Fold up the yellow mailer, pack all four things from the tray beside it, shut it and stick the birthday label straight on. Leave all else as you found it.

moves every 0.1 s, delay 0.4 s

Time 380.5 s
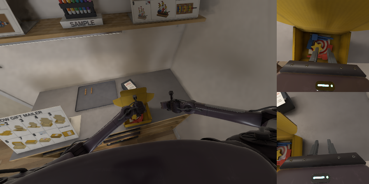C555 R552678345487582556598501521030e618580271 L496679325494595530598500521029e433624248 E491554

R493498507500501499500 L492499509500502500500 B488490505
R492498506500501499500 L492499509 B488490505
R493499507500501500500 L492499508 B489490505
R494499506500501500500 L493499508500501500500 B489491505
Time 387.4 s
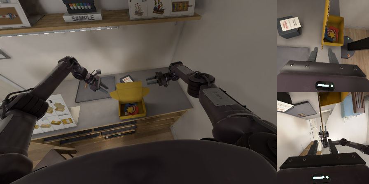C555 R514636368402514483516491402036e567580311 L439649355553585501515491402036e401577281 E491554

hold
R493499495500500501494 L504507499500500500496
R486500493500501502500 L508514500e511499509
R484501493500501503500 L510516500e511497509
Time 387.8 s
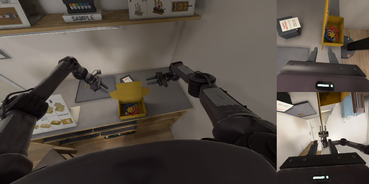C555 R515636367402514483516491402036e567580311 L439649354553585501515491402036e401578281 E491554

R484501494500500502504e497506498 L510515500e512498509
R480502493e499505498 L512519499e514501508
R479501493e496506498 L514520498e514503508
R486500494 L510512497
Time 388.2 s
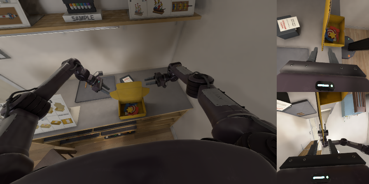C555 R510636366402511484515491402030e565582311 L442654355553585500515491402032e403577283 E491554

hold
L500499498500500500503
hold
hold
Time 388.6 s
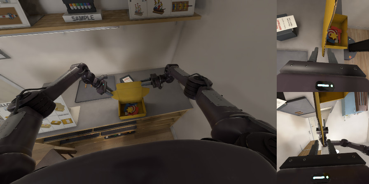C555 R502637365402511484516491402030e564583310 L446661356553585500515491402032e405578284 E491554

hold
L500499497501500500503
L500499497501500500495
hold
